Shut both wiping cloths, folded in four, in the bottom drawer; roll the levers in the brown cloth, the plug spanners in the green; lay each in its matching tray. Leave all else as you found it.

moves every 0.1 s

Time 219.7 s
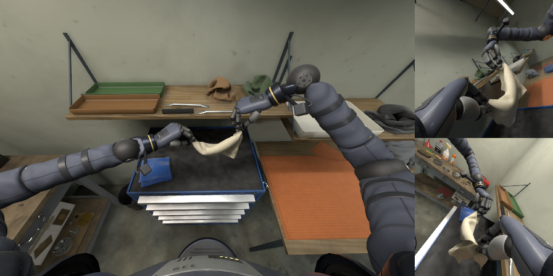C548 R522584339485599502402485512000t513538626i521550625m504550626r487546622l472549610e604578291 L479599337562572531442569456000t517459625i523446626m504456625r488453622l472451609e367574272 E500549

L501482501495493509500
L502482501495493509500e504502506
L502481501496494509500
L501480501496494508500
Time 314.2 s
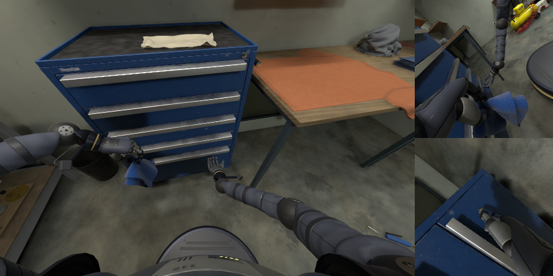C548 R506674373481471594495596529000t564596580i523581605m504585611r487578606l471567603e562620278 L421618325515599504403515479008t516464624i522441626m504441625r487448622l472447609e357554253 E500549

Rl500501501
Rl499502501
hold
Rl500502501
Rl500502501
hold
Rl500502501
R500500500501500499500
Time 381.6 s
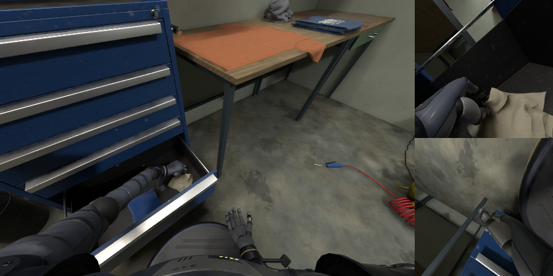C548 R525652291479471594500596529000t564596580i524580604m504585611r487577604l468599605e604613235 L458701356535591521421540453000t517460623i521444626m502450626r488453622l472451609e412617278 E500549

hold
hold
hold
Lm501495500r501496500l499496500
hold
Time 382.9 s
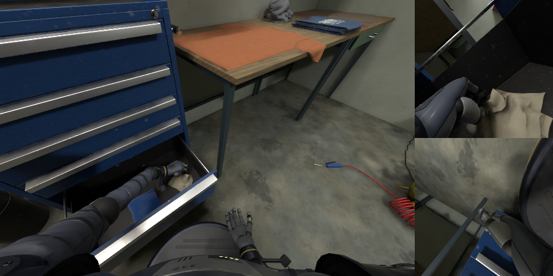C548 R525652291479471594500596529000t564596580i524580604m504585611r487577604l468599605e604613235 L457701356534591521421540453003t515456622i521443626m504434625r489441621l472437610e412617278 E500549

Lm500495500r500496499l501495500
Lm500495500r499496499l501494500
Lr499495500l501494500
Lr499494501l501494499
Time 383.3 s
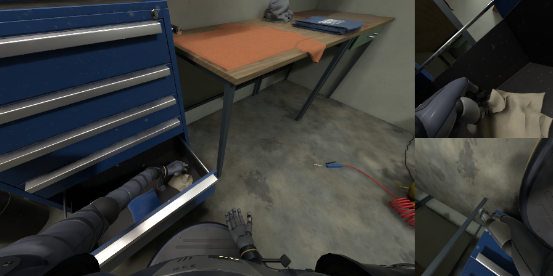C548 R525652291479471594500596529000t564596580i524580604m504585611r487577604l468599605e604613235 L457701356534591521421540453005t514456622i521443626m504429625r488436621l473430610e412617278 E500549

Lr500493501l501495499
L500499499r500494501l500494499
L499497498499501501500r500494500
L498495497r500495500
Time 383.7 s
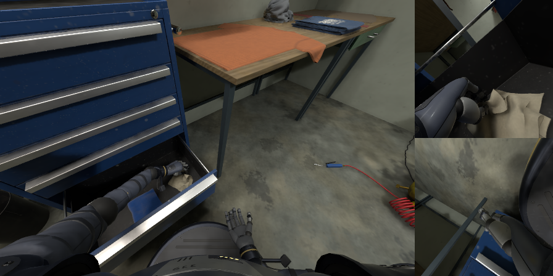C548 R525652291479471594500596529000t564596580i524580604m504585611r487577604l468599605e604613235 L457700355534592520421539453005t514455622i521443626m504429625r488428622l473424609e411616277 E500549

L498492496499500501500
L498491494499500502500
L497489493498500503500
L497487493498500503500
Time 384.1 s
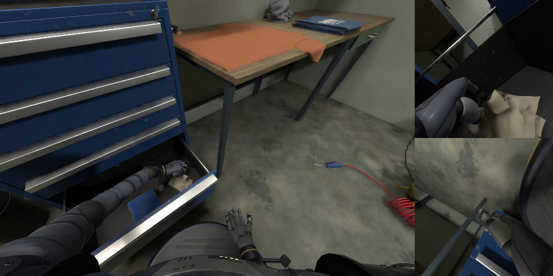C548 R525652291479471594500596529000t564596580i524580604m504585611r487577604l468599605e604613235 L456697353531593519420536453005t514455622i521443626m504429625r488426622l473423609e403615274 E500549

L497487492498500503500
L497487492498500502500
L497488493498500502500
L497490494499500502500
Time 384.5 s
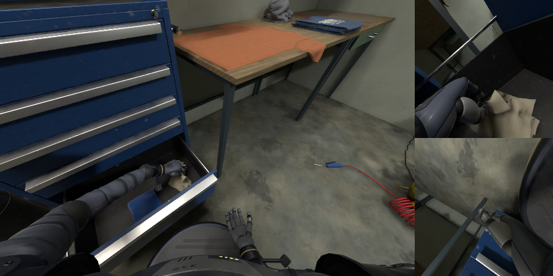C548 R525652291479471594500596529000t564596580i524580604m504585611r487577604l468599605e604613235 L454691349527595516418531451005t514455622i521443626m504429625r488426622l473423609e394610273 E500549

L498492495499500502500
L498494496
L499497498
hold
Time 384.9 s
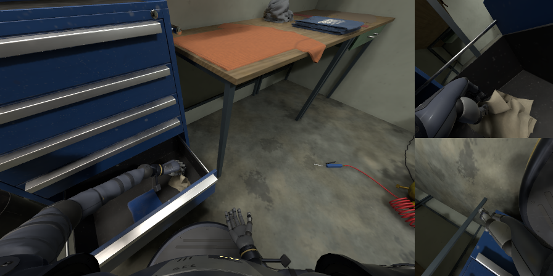C548 R525652291479471594500596529000t564596580i524580604m504585611r487577604l468599605e604613235 L454689348526595515418530451005t514455622i521443626m504429625r488426622l473423609e390607272 E500549

hold
hold
L500497498
L499494496499500501500
L498492494499500502500
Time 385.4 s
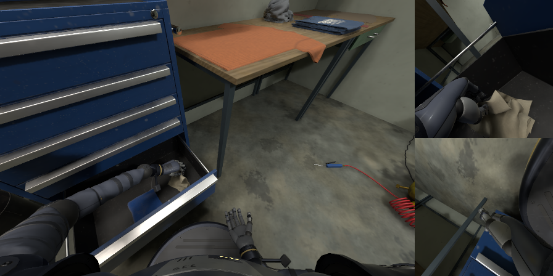C548 R525652291479471594500596529000t564596580i524580604m504585611r487577604l468599605e604613235 L453687347525596514418529451005t514455622i521443626m504429625r488426622l473423609e389606272 E500549

L498490493499500502500
L498489490499501502500
L497487490499500502500
L496487489498500502500
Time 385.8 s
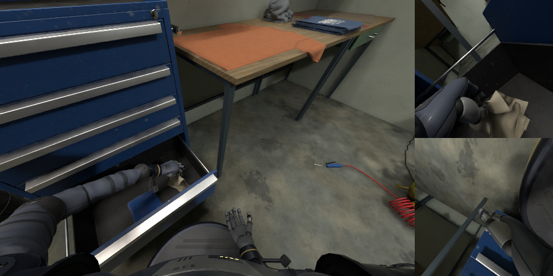C548 R525652291479471594500596529000t564596580i524580604m504585611r487577604l468599605e604613235 L452683342522597513417525451005t514455622i521443626m504429625r488426622l473423609e383600272 E500549

L496487489498500502500
L496488490498500502500
L496488490
L495488490499501501500
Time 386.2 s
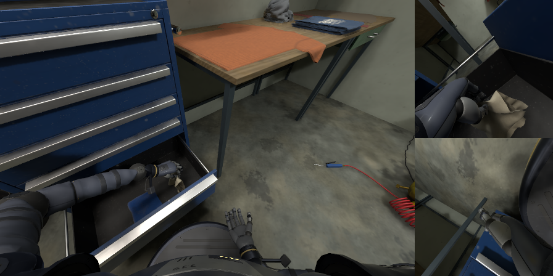C548 R525652291479471594500596529000t564596580i524580604m504585611r487577604l468599605e604613235 L450677338519598511416522450005t514455622i521443626m504429625r488426622l473423609e377593273 E500549

L494489489499501502500
L494488489499500502500e489484498
L494488488
L493488488499500501500
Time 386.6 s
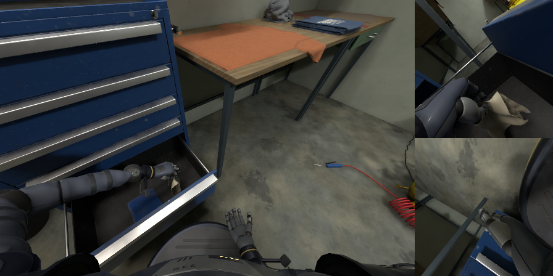C548 R525652291479471594500596529000t564596580i524580604m504585611r487577604l468599605e604613235 L447672333517598510416520450005t514455622i521443626m504428625r488426622l473423609e372586272 E500549

L493489489
L494490490499500501500
L494491491499500501500
L495493493499500501500
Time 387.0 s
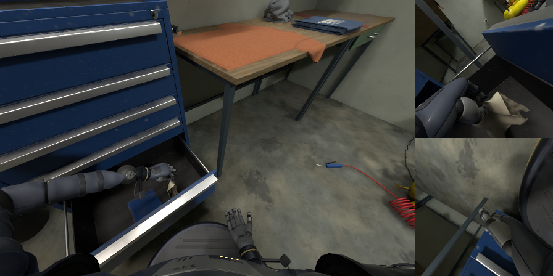C548 R525652291479471594500596529000t564596580i524580604m504585611r487577604l468599605e604613235 L445668329516598509415518450005t514455622i521443626m504428625r488426622l473423609e369580270 E500549

L497495494499500501500
L498497496
hold
hold
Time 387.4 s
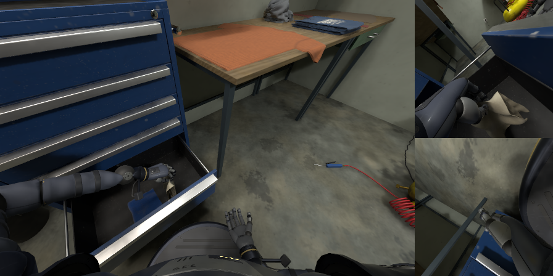C548 R525652291479471594500596529000t564596580i524580604m504585611r487577604l468599605e604613235 L444667327515599508415517450005t514455622i521443626m504428625r488426622l473423609e367578270 E500549

hold
hold
hold
hold
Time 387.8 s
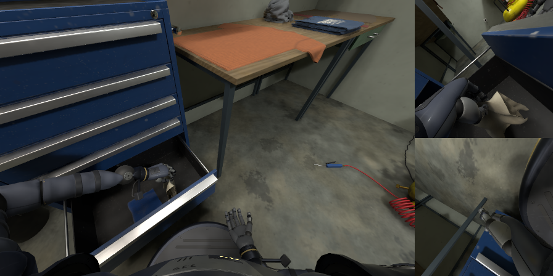C548 R525652291479471594500596529000t564596580i524580604m504585611r487577604l468599605e604613235 L444667327515599508415517450005t514455622i521443626m504428625r488426622l473423609e367578270 E500549

hold
hold
hold
hold
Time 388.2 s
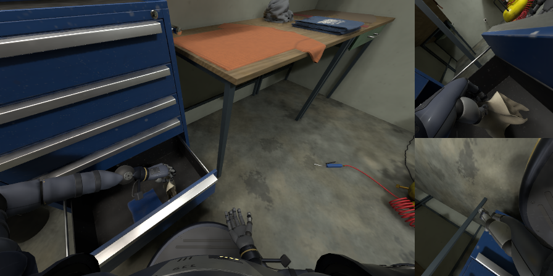C548 R525652291479471594500596529000t564596580i524580604m504585611r487577604l468599605e604613235 L444667327515599508415517450005t514455622i521443626m504428625r488426622l473423609e367578270 E500549

hold
hold
hold
hold
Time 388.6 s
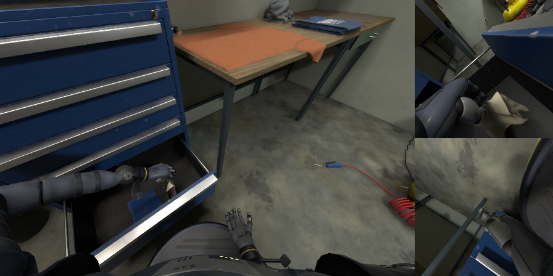C548 R525652291479471594500596529000t564596580i524580604m504585611r487577604l468599605e604613235 L444667327515599508415517450005t514455622i521443626m504428625r488426622l473423609e367578270 E500549

hold
hold
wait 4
L503500503
L506500506501501499500
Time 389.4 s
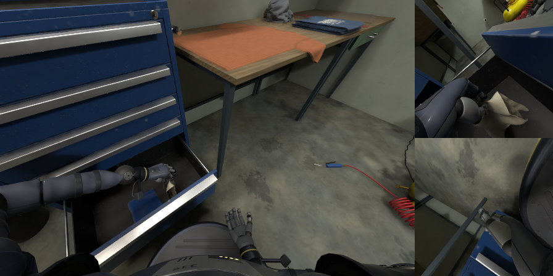C548 R525652291479471594500596529000t564596580i524580604m504585611r487577604l468599605e604613235 L444667328515599508415517450005t514455622i521443626m504428625r488426622l473423609e368578270 E500549

L509500510
L511500513501500498500
L513499516502501498500
L514500516502501498500
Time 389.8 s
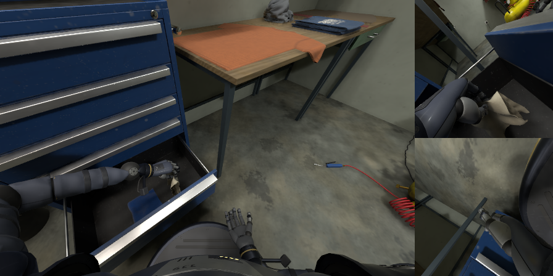C548 R525652291479471594500596529000t564596580i524580604m504585611r487577604l468599605e604613235 L449667333517598510415520451005t514455622i521443626m504428625r488426622l473423609e371582273 E500549

L515500517502501497500
L514500517502501497500
L513500517502501497500
L513500518503501496500
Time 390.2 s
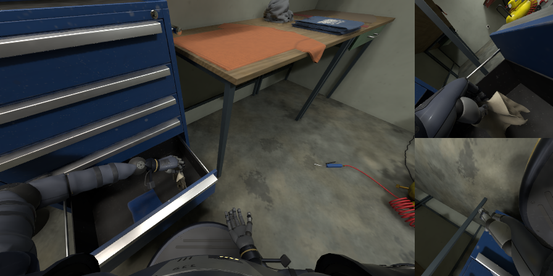C548 R525652291479471594500596529000t564596580i524580604m504585611r487577604l468599605e604613235 L455667341522597512415525453005t514455622i521443626m504428625r488426622l473423609e376587277 E500549

L513501518503501496500
L513502517502501496500
L511505515502501497500
L507509512502500497500
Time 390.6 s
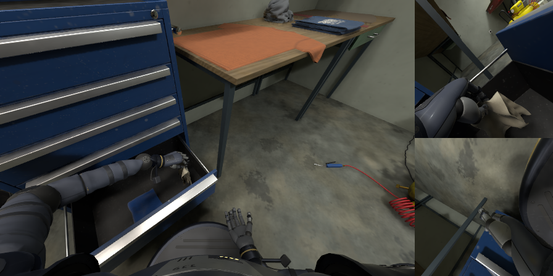C548 R525652291479471594500596529000t564596580i524580604m504585611r487577604l468599605e604613235 L461668348528595515416531456004t514455622i521443626m504428625r488426622l473423609e382595278 E500549

L504510509502500498500
L503509506
L502505502501500499500
hold
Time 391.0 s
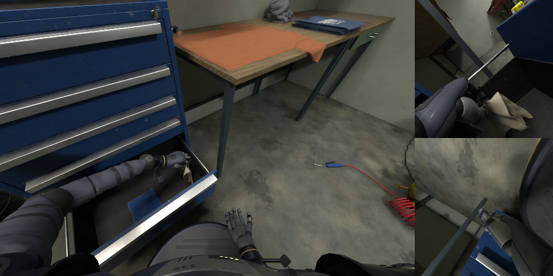C548 R525652291479471594500596529000t564596580i524580604m504585611r487577604l468599605e604613235 L462672351530594517417534456004t514455622i521443626m504428625r488426622l473423609e386600277 E500549

L500500500500500500500
hold
hold
hold
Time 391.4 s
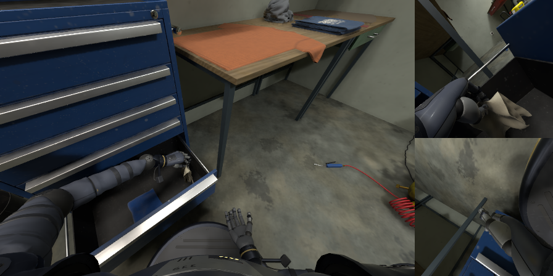C548 R525652291479471594500596529000t564596580i524580604m504585611r487577604l468599605e604613235 L463672351530594517417534456004t514455622i521443626m504428625r488426622l473423609e386600277 E500549

hold
L497501497
L494503495500500499500
L491505492500500498500
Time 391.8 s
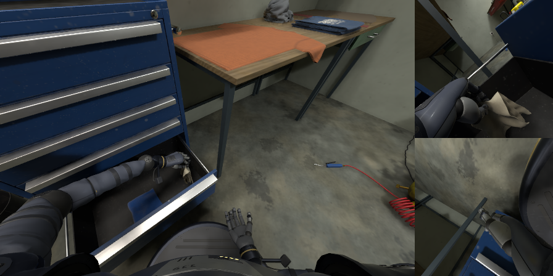C548 R525652291479471594500596529000t564596580i524580604m504585611r487577604l468599605e604613235 L462672350530594517417534456004t514455622i521443626m504428625r488426622l473423609e385600276 E500549

L489507491501500498500
L488508490501500498500
L487509489501500498500
L486510488501500497500
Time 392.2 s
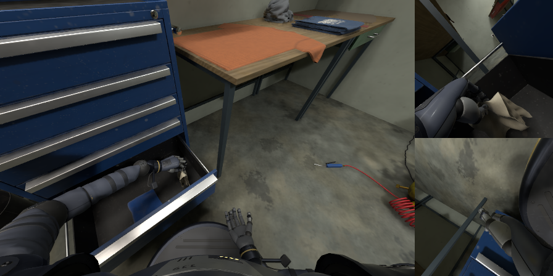C548 R525652291479471594500596529000t564596580i524580604m504585611r487577604l468599605e604613235 L456676346533593518418538457004t514455622i521443626m504428625r488426622l473423609e384603270 E500549

L486511489501500497500
L486511489501500497500
L487511489501500498500
L487512489501500498500
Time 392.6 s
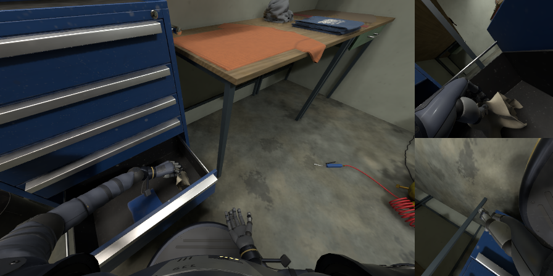C548 R525652291479471594500596529000t564596580i524580604m504585611r487577604l468599605e604613235 L450680341537591519420542457004t514455622i521443626m504428625r488426622l473423609e384607263 E500549

L487513490501500498500
L487513490501500498500
L487512491501500497500
L487513491501500497500
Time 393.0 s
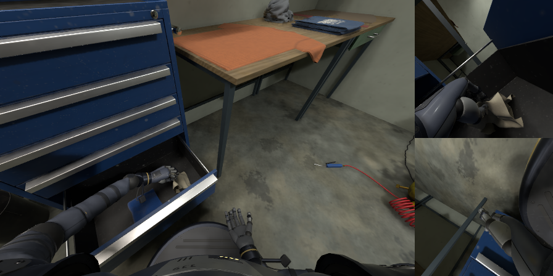C548 R525652291479471594500596529000t564596580i524580604m504585611r487577604l468599605e604613235 L445686337540589521421545458004t514455621i521443626m504428625r488426622l473423609e385610258 E500549

L488514490502500498500
L490514490501500498500
L489514490501500498500
L489513492
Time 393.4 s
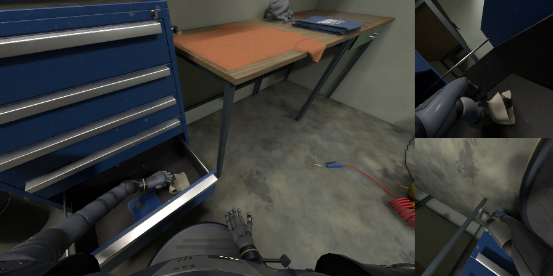C548 R525652291479471594500596529000t564596580i524580604m504585611r487577604l468599605e604613235 L440692333544587523423549459004t514455621i521443626m504428625r488426622l473423609e387613255 E500549

L489514491501500499500
L489514492501500498500
L489515491
L490513492501500499500
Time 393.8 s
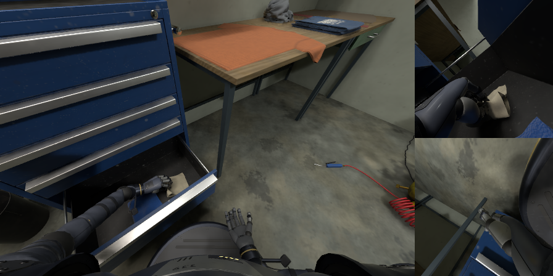C548 R525652291479471594500596529000t564596580i524580604m504585611r487577604l468599605e604613235 L435698329546586524424551460004t514455621i521442626m504428625r488426622l473423609e391616254 E500549

L491512493501500499500
L493509494
L494507496500500499500
L496504497
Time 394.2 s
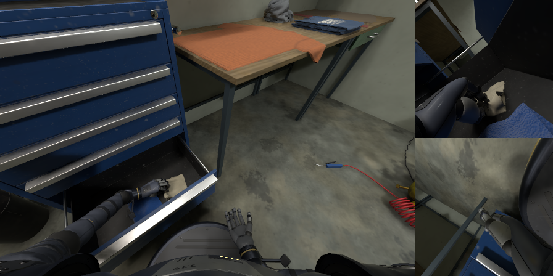C548 R525652291479471594500596529000t564596580i524580604m504585611r487577604l468599605e604613235 L432702326547585524425553460004t514455621i521442626m504428625r488426622l473423609e393617255 E500549

hold
hold
hold
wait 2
Lt502499499i499504497m500508500r500509500l500511500
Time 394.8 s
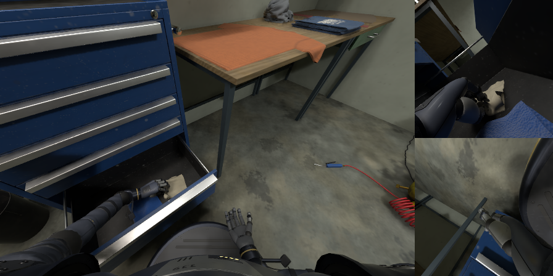C548 R525652291479471594500596529000t564596580i524580604m504585611r487577604l468599605e604613235 L432702326547585524425553460004t514455621i521442626m504428625r488426622l473423609e394617255 E500549

Lt502525503i499486499m500503500r500505500l500505500
Lt502529503i499485498m500501500
Lt501525502
Lt500505500i500497500
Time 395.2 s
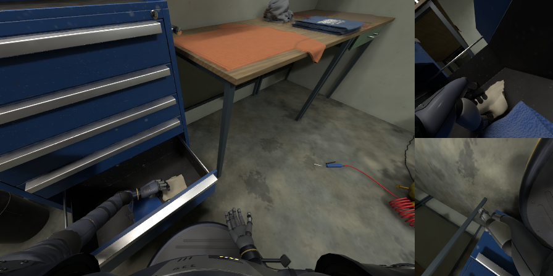C548 R525652291479471594500596529000t564596580i524580604m504585611r487577604l468599605e604613235 L432702326547585524425553460035t516480624i520429624m504431625r488431622l473429609e394617255 E500549

Lt499496500i501502501
Lt499494500
hold
hold
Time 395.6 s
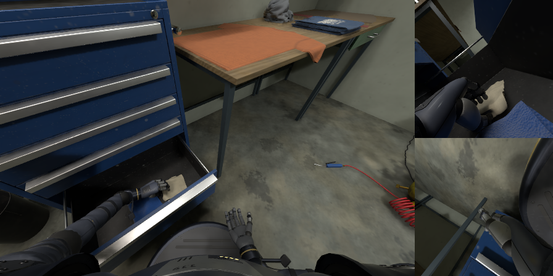C548 R525652291479471594500596529000t564596580i524580604m504585611r487577604l468599605e604613235 L432702326547585524425553460029t515475624i521431625m504431625r488431622l473428609e394617255 E500549

Li500501500
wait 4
L496495499
L493491498500500501500
L490486497500500502500
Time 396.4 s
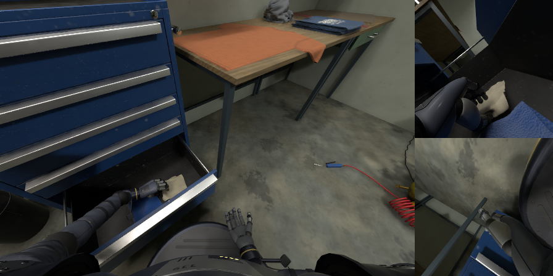C548 R525652291479471594500596529000t564596580i524580604m504585611r487577604l468599605e604613235 L430700326547585524425553460029t515475624i521431625m504431625r488431622l473428609e391616254 E500549

L490482497499500503500
L490477495498500505500
L492474493497500505500
L493472492497500505500
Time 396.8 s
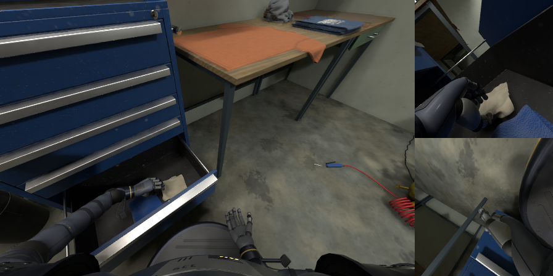C548 R525652291479471594500596529000t564596580i524580604m504585611r487577604l468599605e604613235 L426691323541589522422546459029t515475624i521431625m504431625r488431622l473428609e380608248 E500549

L494473492497500505500
L495473493497500506500
L495473494497500506500
L496473495497500506500
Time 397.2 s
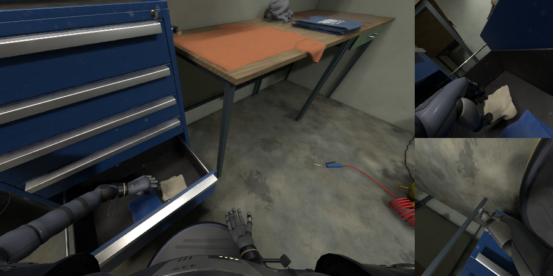C548 R525652291479471594500596529000t564596580i524580604m504585611r487577604l468599605e604613235 L423679320533593518418537457029t515475624i521431625m504431625r488431622l473428609e369596244 E500549

L496473496496500506500
L497472495496500506500
L498471495497500505500
L499473494497500505500
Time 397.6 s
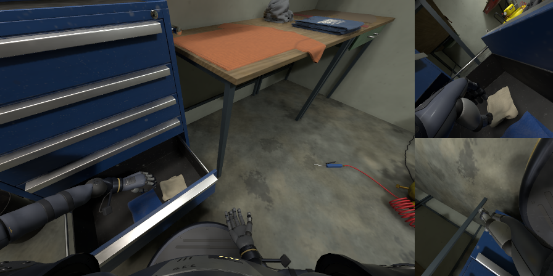C548 R525652291479471594500596529000t564596580i524580604m504585611r487577604l468599605e604613235 L422668318524596513415528455029t515475624i521431625m504431625r488431622l473428609e362582245 E500549

L499477495497500505500
L499481496498500504500
L499486497498500503500
L500493498
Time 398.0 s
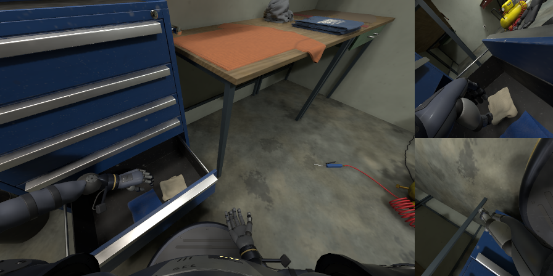C548 R525652291479471594500596529000t564596580i524580604m504585611r487577604l468599605e604613235 L421659316518598510414520454029t515475624i521431625m504431625r488431622l473428609e358572246 E500549

L500498500
hold
hold
R494500499499498500500 L501495500
R487500499499495500500 L503489501500501500500
